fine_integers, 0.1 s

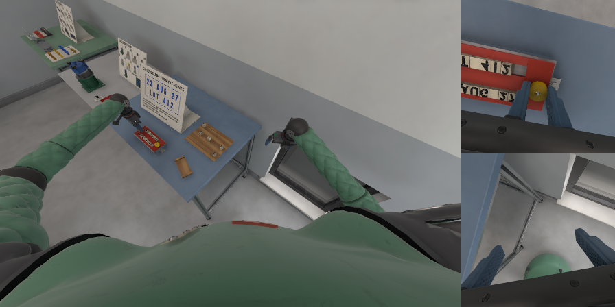R 583 -309 107, 28 8 -96, -18 -98 -13, 110. L 833 505 47, 0 0 -100, 73 68 0, 25. Base. Camera 129 -6 798, 52 -5 -85, -10 -99 0
58339,-30902,10716,-29897,2960,-4111,11000,83307,50527,4698,-12486,-28808,20,2527,0,0,0

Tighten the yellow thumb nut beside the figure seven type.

58343,-30907,10721,-29886,2960,-4106,11000,83392,50481,4607,-19565,-24653,-9,1631,5,-1,-4
